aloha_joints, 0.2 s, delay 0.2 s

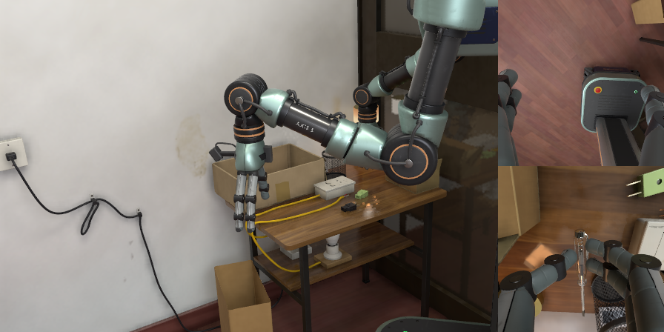R joints -9 42 59 50 -59 -75, 296 -577 69, 1 0 -100, 62 79 0, 8, tips 0 -13 145, 12 13 146, -12 12 146. L joints 6 0 109 0 -115 90, 432 237 281, 0 0 -100, 0 -100 0, 126, tips 0 75 145, 12 -74 147, -12 -74 147. Torso joints 674. Camera 101 1259 781, 29 -89 -36, -96 -28 -8
[0.104, 0.001, 1.910, 0.000, -2.011, 1.571, 1.00, 0.000, 0.075, 0.145, 0.012, -0.074, 0.147, -0.012, -0.074, 0.147, -0.158, 0.728, 1.035, 0.870, -1.026, -1.312, 0.07, 0.000, -0.013, 0.145, 0.012, 0.013, 0.146, -0.012, 0.012, 0.146, 0.674]

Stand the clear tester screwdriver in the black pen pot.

[0.104, 0.000, 1.909, -0.001, -2.010, 1.571, 1.00, 0.000, 0.075, 0.145, 0.012, -0.074, 0.147, -0.012, -0.074, 0.147, -0.151, 0.739, 1.029, 0.864, -1.030, -1.336, 0.00, 0.000, -0.005, 0.142, 0.012, 0.006, 0.144, -0.012, 0.006, 0.144, 0.674]
